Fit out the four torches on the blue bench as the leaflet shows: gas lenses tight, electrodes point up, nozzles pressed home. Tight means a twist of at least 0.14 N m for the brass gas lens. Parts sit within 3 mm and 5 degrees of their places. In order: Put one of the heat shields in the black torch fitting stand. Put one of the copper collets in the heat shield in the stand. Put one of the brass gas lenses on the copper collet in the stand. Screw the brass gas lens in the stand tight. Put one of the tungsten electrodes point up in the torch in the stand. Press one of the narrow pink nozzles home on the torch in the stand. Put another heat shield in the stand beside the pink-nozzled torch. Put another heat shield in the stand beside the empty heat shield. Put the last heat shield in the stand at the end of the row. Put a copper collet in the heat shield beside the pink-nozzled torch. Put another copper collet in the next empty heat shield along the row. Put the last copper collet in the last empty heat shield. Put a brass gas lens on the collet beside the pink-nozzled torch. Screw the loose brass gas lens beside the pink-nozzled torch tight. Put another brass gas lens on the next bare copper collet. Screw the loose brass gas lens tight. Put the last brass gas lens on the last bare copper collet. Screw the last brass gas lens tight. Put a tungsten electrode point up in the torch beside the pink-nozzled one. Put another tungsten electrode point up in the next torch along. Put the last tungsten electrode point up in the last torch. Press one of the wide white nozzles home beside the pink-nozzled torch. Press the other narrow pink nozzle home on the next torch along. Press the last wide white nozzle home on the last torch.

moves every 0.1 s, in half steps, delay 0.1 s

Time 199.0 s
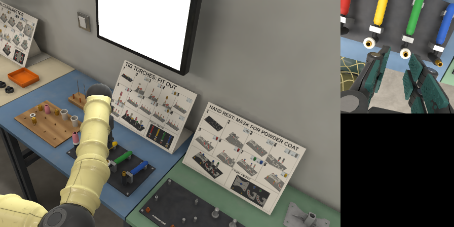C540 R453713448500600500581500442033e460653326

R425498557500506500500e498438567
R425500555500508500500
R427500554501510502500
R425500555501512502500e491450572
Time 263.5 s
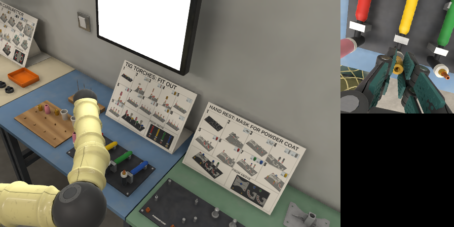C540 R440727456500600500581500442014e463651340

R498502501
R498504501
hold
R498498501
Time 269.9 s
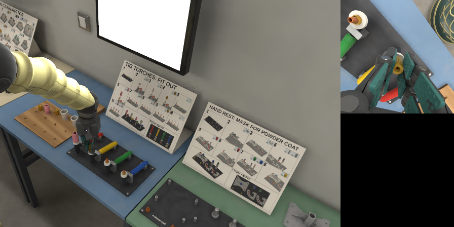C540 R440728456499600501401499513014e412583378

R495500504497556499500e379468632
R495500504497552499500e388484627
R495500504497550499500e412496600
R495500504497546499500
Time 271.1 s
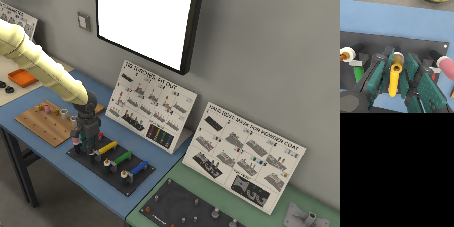C540 R440728457501600500431500572023e379576413

hold
hold
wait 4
R500500500500494500500
R500500500500472500500
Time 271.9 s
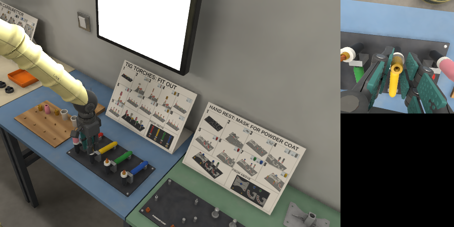C540 R440728456501600500430500572023e379576413

R500498500500450500500
R500498500500440500500
R498500501500438500500
R498500501500440500500
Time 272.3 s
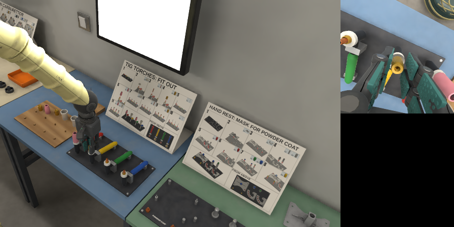C540 R440728456500600500409500541023e384575407

R500500500500440500500
R499500498500440500500
R500500500500438500500
R500500500500440500500
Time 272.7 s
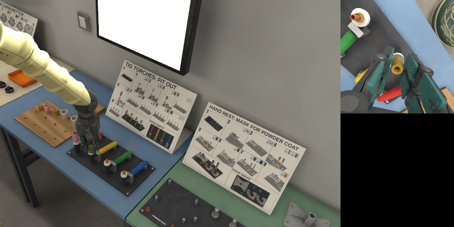C540 R440728456500600500400500495023e391576399

R500500500500440500500
R498498501500440500500
R498498501500440500500
R500500500500440500500
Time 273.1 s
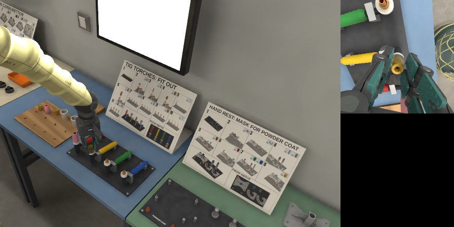C540 R440728456500600500413500451023e399578391

R500500500500440500500
R500500500500440500500
R498500501500440500500
R498500501500442500500
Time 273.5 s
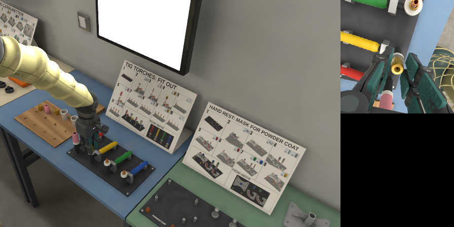C540 R440728456500600500444500417023e406580383

R500500500500440500500
R500498500498440501500
R500498500498440501500
R498500501500440500500
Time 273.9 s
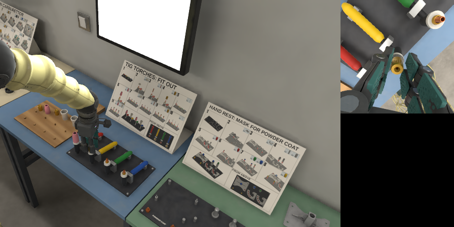C540 R440728456500600500487500401023e414585376

R498500501500440500500
R498500501500440500500
R500500500500440500500
R498500501500440500500
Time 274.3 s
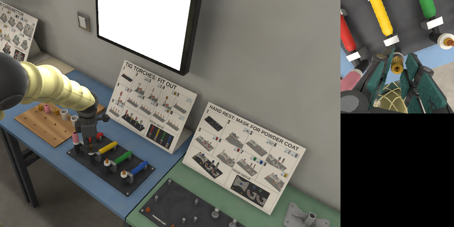C540 R440728456500600500533500406023e422590369

R500500500500440500500
R498500501500446500500
R499500498500470500500
R498500501500490500500
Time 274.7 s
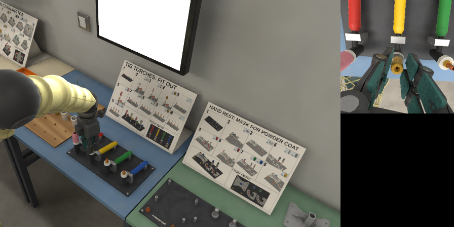C540 R440728456500600500568500427023e429596363

hold
hold
hold
hold
hold
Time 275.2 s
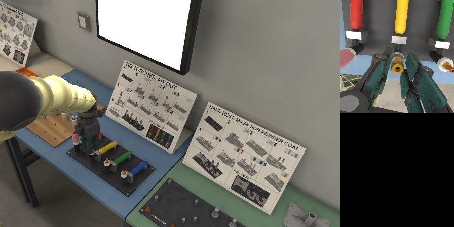C540 R440728456500600500570500428023e430596362

R498500501500500500477
hold
hold
hold
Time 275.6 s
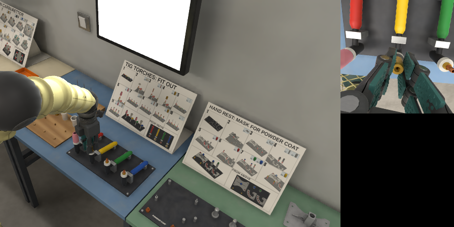C540 R440728456500600500570500428014e430596362

hold
hold
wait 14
R500498500500506500500
R498498501500530500500
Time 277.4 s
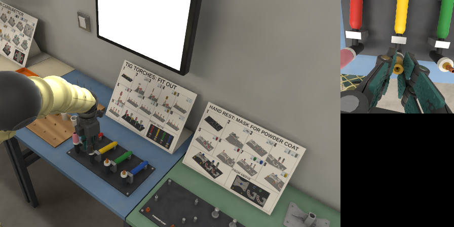C540 R440728456500600499569500428014e430596362

R498498501500554500500
R498498501500564500500
R498498501500566500500
R498498501500564500500
